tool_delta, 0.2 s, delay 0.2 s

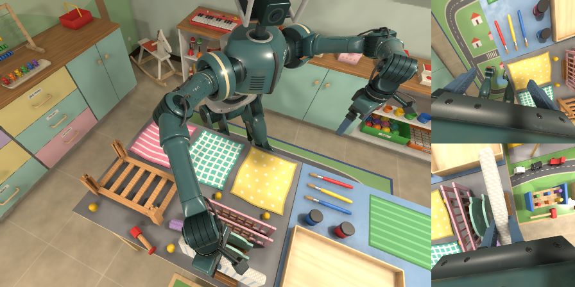R 34 658 96, 22 97 -11, -40 -1 -92, 23. L 466 526 474, 0 100 0, -84 0 -55, 110. Base. Camera 846, 3 81 59, 100 -4 0

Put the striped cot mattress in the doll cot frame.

R474487415488499497477 L500500500 B500500500
